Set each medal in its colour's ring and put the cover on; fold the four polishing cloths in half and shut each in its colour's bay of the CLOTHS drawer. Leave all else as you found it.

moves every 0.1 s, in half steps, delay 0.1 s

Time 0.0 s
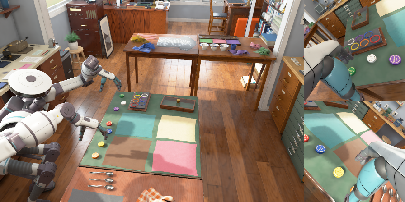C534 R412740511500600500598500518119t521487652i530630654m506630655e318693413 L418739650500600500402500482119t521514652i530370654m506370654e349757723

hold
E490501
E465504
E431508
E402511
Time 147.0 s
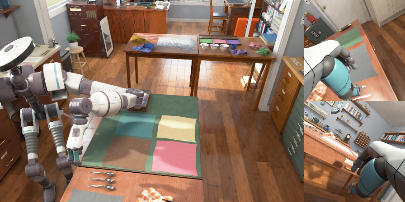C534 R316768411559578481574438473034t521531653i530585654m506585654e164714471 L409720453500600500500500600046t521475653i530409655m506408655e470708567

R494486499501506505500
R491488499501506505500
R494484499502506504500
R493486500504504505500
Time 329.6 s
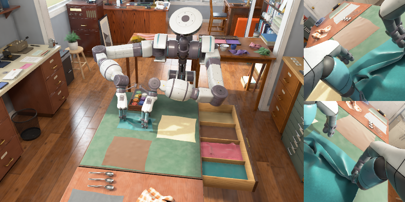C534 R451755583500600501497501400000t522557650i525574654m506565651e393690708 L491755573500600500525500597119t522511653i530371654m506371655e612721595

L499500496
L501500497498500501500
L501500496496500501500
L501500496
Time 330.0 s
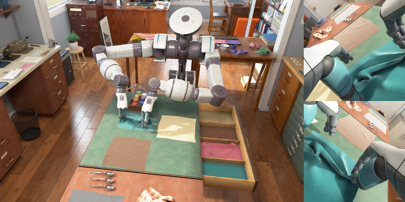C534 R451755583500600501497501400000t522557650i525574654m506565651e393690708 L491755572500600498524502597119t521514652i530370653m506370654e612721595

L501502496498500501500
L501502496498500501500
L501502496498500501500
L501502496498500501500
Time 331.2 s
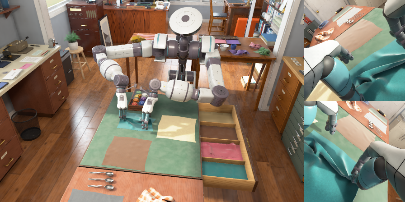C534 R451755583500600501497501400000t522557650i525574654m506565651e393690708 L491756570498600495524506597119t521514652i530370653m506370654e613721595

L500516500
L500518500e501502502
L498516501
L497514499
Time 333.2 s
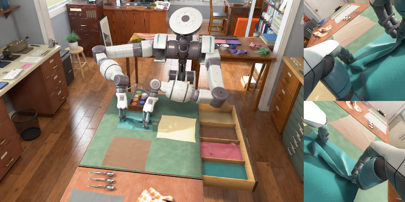C534 R451755583500600501497501400000t522557650i525574654m506565651e393690708 L492761579498600495524505597119t521513651i530370653m506370654e614725597

L501504508504500499500t502500500
L499502504508500497500t502498501
L498502501509500497500t501497501
L500502500509500497500t501496502
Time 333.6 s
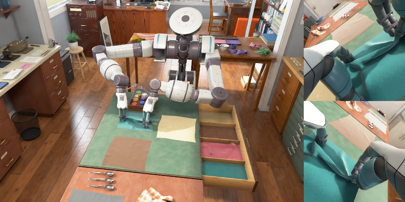C534 R451755583500600501497501400000t522557650i525574654m506565651e393690708 L492761581500600499524501597119t523512651i530370653m506369654e613725597

Lt499500501
Lt498503500
L501506496m500502501
L501506491
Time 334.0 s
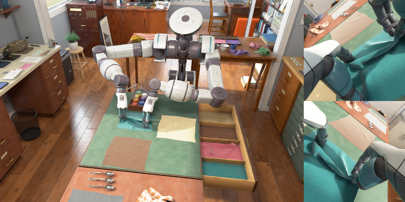C534 R451755583500600501497501400000t522557650i525574654m506565651e393690708 L492761581501600501524499597119t522512652i530370653m506368654e613725597

L499506485t499501500m500502501
L497506480
L496506476
L497506473m499495500
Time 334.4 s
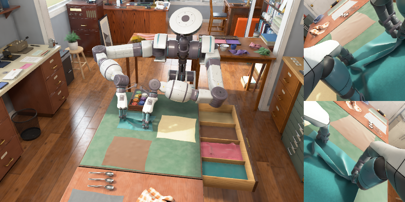C534 R451755583500600501497501400000t522557650i525574654m506565651e393690708 L492760578501600501524499597119t521514652i530370653m506375655e612725597

L499504473m499493500
L501506472m499492500e503492497
L500506475m499492500
L498506477
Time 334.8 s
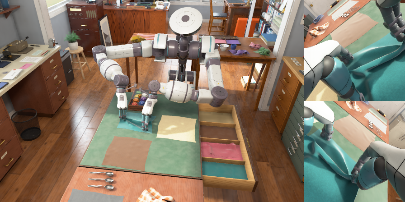C534 R451755583500600501497501400000t522557650i525574654m506565651e393690708 L491760573501600501525499597119t521513652i530370653m506373655e612724596

L498508482m499493499
L500508483m499493499
L502502487
L501496491
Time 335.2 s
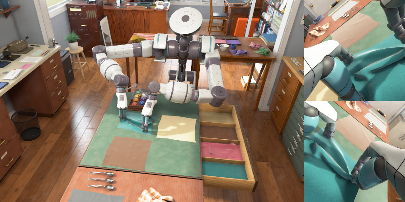C534 R451755583500600501497501400000t522557650i525574654m506565651e393690708 L491760570501600501525499597119t521514652i530370653m506370655e612723596

L502488499498498501500m500496499
R500500500 L500484506494498502500m500499499
L501488508494500502500m501504500
hold
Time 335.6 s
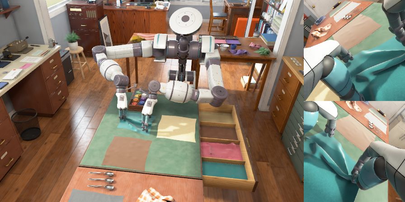C534 R451755583500600501497501400000t522557650i525574654m506565651e393690708 L491758570500600499524501597119t521514652i530370653m505365654e612722596

L500500500m500504501
hold
Lt500494502i500502501m500503500
L501496508502502499500t500490502i500505502m500506500
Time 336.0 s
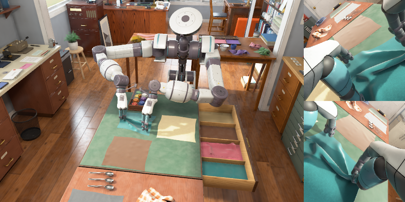C534 R451755583500600501497501400000t522557650i525574654m506565651e393690708 L491758570500600499524501597119t521514652i530370653m505370655e612722596

L499494515502504499500t500488501i500508501m500509500
L500494519502504499500t500488500i500510501m500510500
L501496521t500491499i500508499m500510500
L503498520t500491500m500511500e502496499
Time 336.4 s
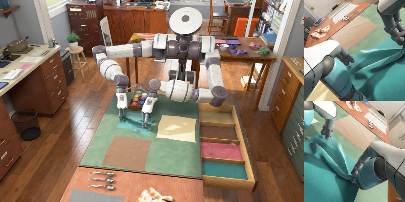C534 R451755583500600501497501400000t522557650i525574654m506565651e393690708 L491757574500600500526500597098t521499653i529382656m506380655e612722596

L500500517i500504499m500511500
L499500509t500493500i500507500m500511500
Li500510500m500505500
Li500510500m500505500
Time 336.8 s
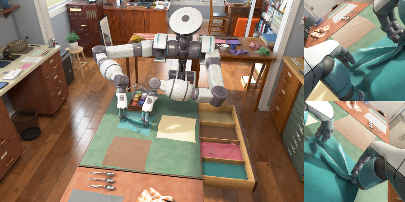C534 R451755583500600501497501400000t522557650i525574654m506565651e393690708 L491757576500600500526500597079t521491653i529389655m506393655e612722596

Lt500498500i500504500
L500504500t500500501m500501500
L500506500t500493500i500503500m500502500
L500510500t500499500i500501500m500501500
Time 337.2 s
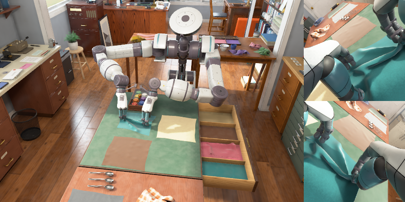C534 R451755583500600501497501400000t522557650i525574654m506565651e393690708 L491757576500600500526500597073t521488654i529395655m506396655e612722596

L499510498t500496500i500503500m500502500
L499510498t500503500i501500500m500499500
L499508498t500502500m500499500
L500510500i500499500m500499500
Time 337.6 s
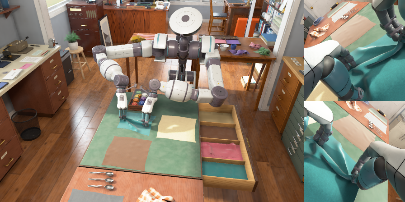C534 R451755583500600501497501400000t522557650i525574654m506565651e393690708 L491759576500600500526500597068t521486654i530397655m506397655e612723596

L501510502
L501510502
L500508500
L500508500
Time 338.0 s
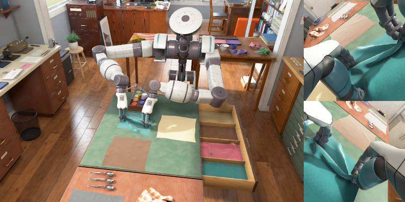C534 R451755583500600501497501400000t522557650i525574654m506565651e393690708 L491761576500600500526500597070t521487653i530397655m506397655e613724596

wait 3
L499506498t501488499i500508499m500504499
L499508496t502474497i500517499m500509499
L498506494t503460492i500525497m500514498
L500506494t503462491i500524496m500515498
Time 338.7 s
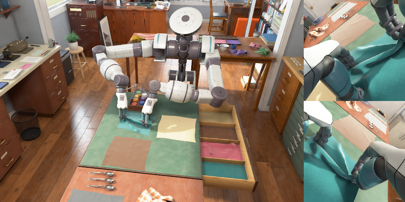C534 R451755583500600501497501400000t522557650i525574654m506565651e393690708 L491761576500600500526500597059t521481653i529403654m506400654e612724597

L501506496t502477493i500520495m500514498
L501504496t500494499i500510498m500510499
L499502496t499503502i500503500
L499502496t498509504i500498501m500501501
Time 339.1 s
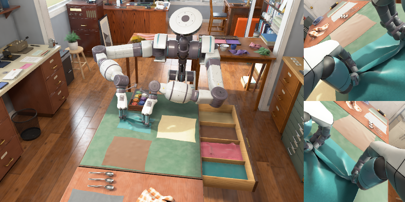C534 R451755583500600501497501400000t522557650i525574654m506565651e393690708 L491762575500600500526500597003t524445645i530426650m506418652e613724597

L499502496t498516506i500492503m500497502
L500500494t498521506i500487504m500494503
L499500492t499516504i500489503m500496502
L499502492t499514503i500491503m500498502
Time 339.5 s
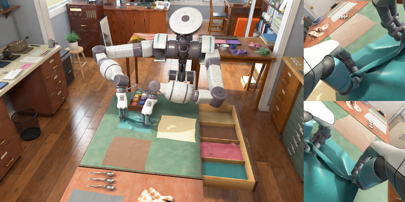C534 R451755583500600501497501400000t522557650i525574654m506565651e393690708 L490761574500600500526500597019t522458651i530422653m506417653e612724597

L498504494t499505501i500498501
L499504496t500499500m501500500
L500506494t500488498i500504499m500503499
L500506494t502476494i500512496m500507497
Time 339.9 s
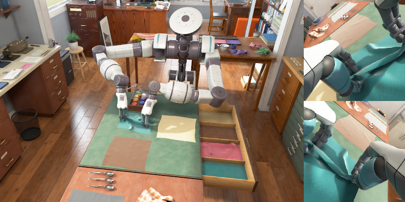C534 R451755583500600501497501400000t522557650i525574654m506565651e393690708 L490761573500600500526500597030t522467653i530418654m506416655e612724596

L499506492t504464488i500520493m500511496
L499502492t504468487i500519493m500511496e504496499
L500498494i500514495m500508497e503492497
L500496494t502479490m500506498
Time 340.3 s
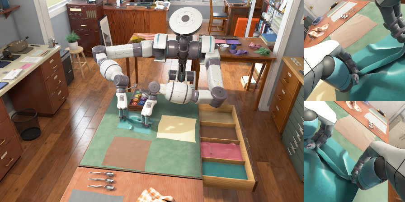C534 R451755583500600501497501400000t522557650i525574654m506565651e393690708 L490761571500600500526500597000t523447649i530428651m506425651e612724596

Lt502478490i499516494m500505499
Li499517494m500505499
L501500497t503478490i499518494m500506499
Lt503477489i500519493m501506498
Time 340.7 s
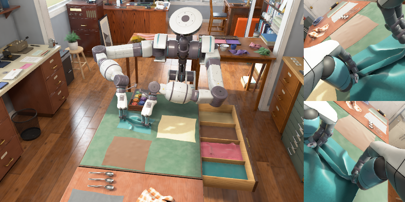C534 R451755583500600501497501400000t522557650i525574654m506565651e393690708 L490761571500600500526500597000t523446649i529427652m506428651e612723596

L501500496t503476489i500520493m501506498
Lt503477490i500518493
Li499519492m500506498
Lt503474488i499520492m500507498
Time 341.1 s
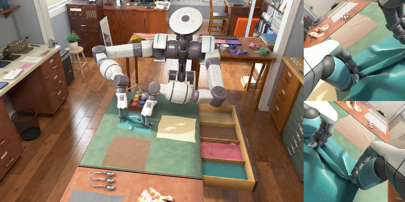C534 R451755583500600501497501400000t522557650i525574654m506565651e393690708 L490761570500600500526500597000t523446650i531428653m506429651e612723596

L501500497i499521492
hold
Lt502473487m500508497
L499502498i498522491
Lt503472487
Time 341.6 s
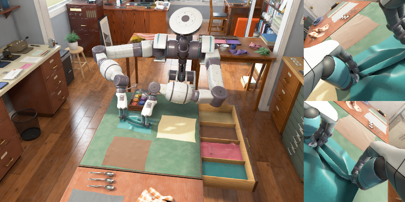C534 R451755583500600501497501400000t522557650i525574654m506565651e393690708 L490761570500600500526500597000t524446650i532428654m506430652e612723596

L499500498t503472486
Lt503472486i497522490m501508496
Lt504472486m501508497
L500502500i496521491
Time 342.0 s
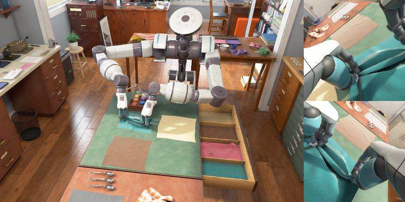C534 R451755583500600501497501400000t522557650i525574654m506565651e393690708 L490761569500600500526500597000t521445650i533431653m506431652e612723596

hold
Lt505472486
L500498500m500508496
L500494500i499522490
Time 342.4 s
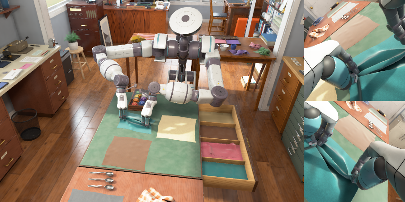C534 R451755583500600501497501400000t522557650i525574654m506565651e393690708 L490761569500600500526500597000t520445650i530431654m506431652e612723596

L500488500
L500486500
L500486500t505472486i492517492m501509496
L498486501i491515493
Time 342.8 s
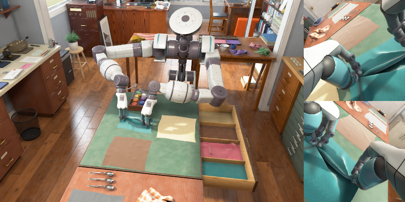C534 R451755583500600501497501400000t522557650i525574654m506565651e393690708 L490758569500600500526500597000t521444650i538435652m505431652e612722596

L498484501i493517492
L498486501i499519491
L500492500
hold
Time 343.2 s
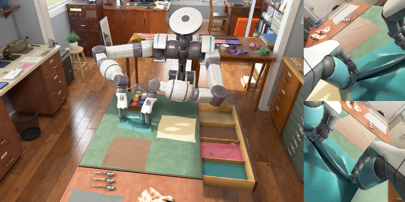C534 R451755583500600501497501400000t522557650i525574654m506565651e393690708 L490755569500600500526500597000t517444650i530433653m505430653e611721595

hold
hold
R500494500 L500494500
R500488500 L500488500
R500480500 L498482501e499486496
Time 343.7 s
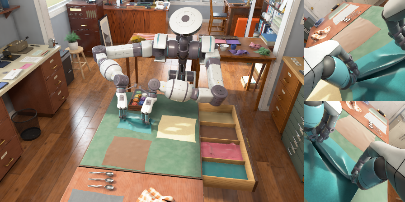C534 R451754583500600501497501400000t522557650i525574654m506565651e393690708 L490754569500600500526500597000t517444650i531434653m505430653e611720595

R501478502 L498480501e496482495
R503474501 L500472500
R504470499 L500468500
R502462495 L502464499
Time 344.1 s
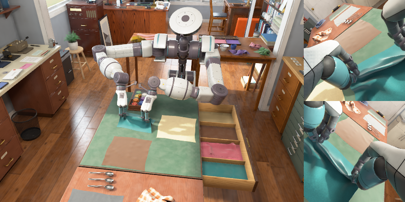C534 R451750583500600501497501400000t522557650i525574654m506565651e393689708 L490750569500600500526500597000t517444650i531434653m505430653e611717594

R502458493 L503462501
R501458491 L504460501
R502460489 L504458499
R504460486 L506458498e500472494
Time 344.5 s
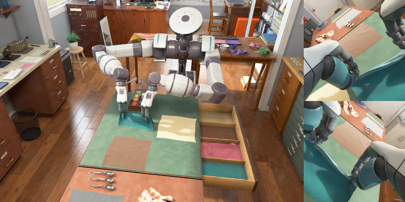C534 R452741581500600501497501400000t522557650i525574654m506565651e393688707 L490742569500600500526500597000t517444650i531434653m505430653e610714593

R505458485 L506458498502498499500e500472494
R505458485 L506458498e500474494
R504462486 L504458501e500476494
R504464486 L504462501e506460492
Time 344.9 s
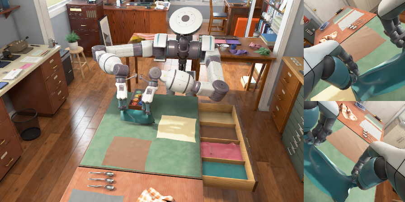C534 R453733578500600501497501400000t522557650i525574654m506565651e394687703 L492733569500600501525499597000t517444650i531434653m505430653e610709592

R504466488 L504466501e509446490
R505470490 L506468500e510456492
R503474490 L506472500e505472496
R502476493500498500500 L504476501e503474497
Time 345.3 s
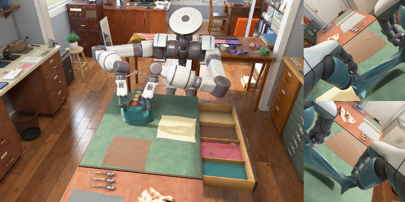C534 R453726576500600501497501400000t522557650i525574654m506565651e394685700 L493726569500600500525499597000t517444650i531434653m505430653e611700590

R502480493 L502478499e505468496
R501486496 L502484499e505468496
R501488496 L502488499e508472497
R499492498 L500494500e504482499
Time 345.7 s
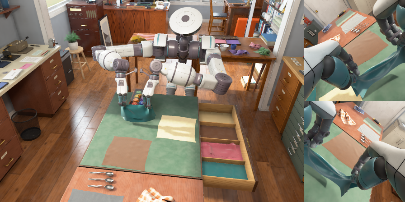C534 R454722575500600501498501400000t522557650i525574654m506565651e395685698 L493722569500600501525499597000t517444650i531434653m505430653e612694590

hold
hold
L500500500
hold
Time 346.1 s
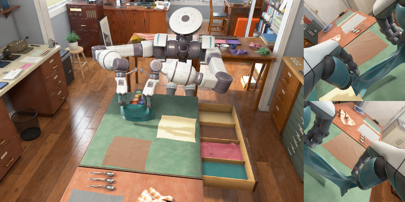C534 R453721574500600501498501400000t522557650i525574654m506565651e395684698 L493721569500600501525499597000t517444650i531434653m505430653e613692590

hold
hold
hold
hold
